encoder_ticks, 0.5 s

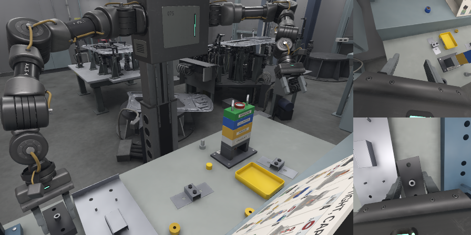R joints 83 71 -121 65 -39 13 -92, 475 -703 56, 26 1 -97, 7 -100 0, 52. L joints 94 55 -117 117 -24 -27 -74, 582 234 218, 62 -36 -70, -50 -86 0, 66. Torso joints 894. Base. Camera 953 -681 528, -71 54 -45, 61 79 -2
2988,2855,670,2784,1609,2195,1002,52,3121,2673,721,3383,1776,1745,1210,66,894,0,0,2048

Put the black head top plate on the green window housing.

3010,2865,673,2817,1591,2178,993,42,3120,2674,721,3383,1777,1746,1208,66,894,0,0,2048
